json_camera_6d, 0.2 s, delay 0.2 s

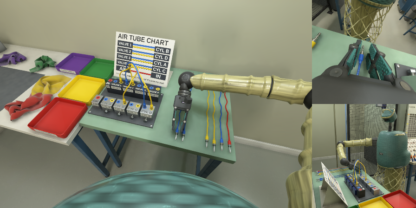R 104 110 683, -21 97 -9, -97 -19 17, 24. Camera 1452, 0 -65 -76
{"arm": {"position": [0.104, 0.110, 0.683], "rotation": [-0.150, -0.119, -0.981, -0.966, -0.194, 0.171], "gripper": 0.024}}

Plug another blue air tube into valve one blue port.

{"arm": {"position": [0.105, 0.117, 0.689], "rotation": [-0.150, -0.119, -0.981, -0.966, -0.195, 0.171], "gripper": 0.024}}
